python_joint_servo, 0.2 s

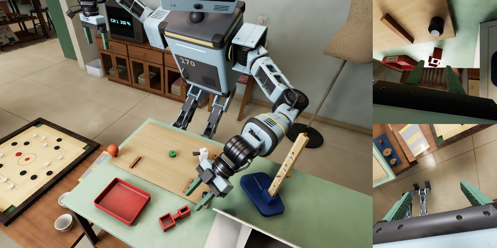R joints 9 126 39 108 125 -90 37, 437 -345 314, 0 0 -100, 0 -100 0, 110. L joints 96 55 -69 75 85 -43 168, 703 382 62, 63 -30 -72, 43 90 0, 46. Torso joints 349. Base. Camera 1004 532 638, -65 -42 -63, -57 82 4
right.servo_j([0.155, 2.202, 0.677, 1.885, 2.180, -1.566, 0.645])
right.gripper.move(0.110)
left.servo_j([1.674, 0.961, -1.203, 1.304, 1.478, -0.745, 2.935])
left.gripper.move(0.046)
torso.move(0.349)
base.move(0.000, 0.000, 0.000)

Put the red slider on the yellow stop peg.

right.servo_j([0.153, 2.202, 0.677, 1.883, 2.180, -1.566, 0.644])
left.servo_j([1.663, 0.918, -1.199, 1.241, 1.486, -0.732, 2.897])
